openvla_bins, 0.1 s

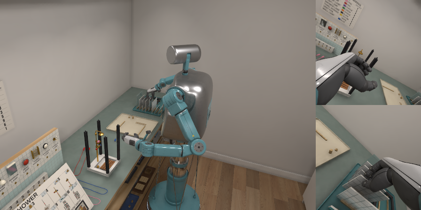R -76 -57 2256, -10 88 47, -94 -24 25, 0, tips 17 39 124, 25 52 125, 5 54 125. L -169 188 1463, -5 -21 98, 100 3 6, 31, tips 15 -23 125, 21 -70 125, 4 -70 125. Base. Camera 1125, 6 -89 -46

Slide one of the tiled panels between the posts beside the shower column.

128 120 124 128 128 128 0 128 128 128 128 128 128 128 128 128 128 128 128 128 128 128 83 128 128 128 128 128 128 128 128 128 128 128 128
